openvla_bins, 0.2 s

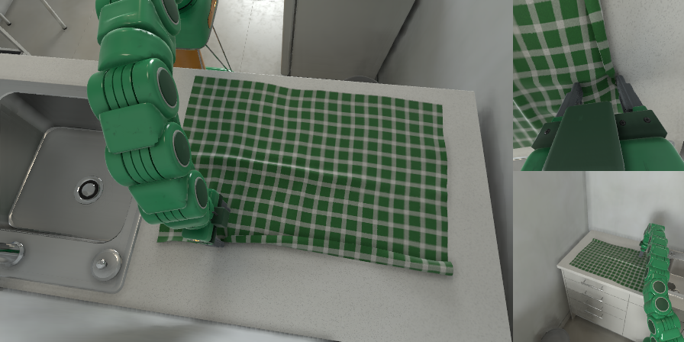R -81 122 640, 22 38 90, -14 92 -36, 65. Camera 1564, -5 -35 -93

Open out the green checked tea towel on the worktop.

128 129 128 128 128 128 176
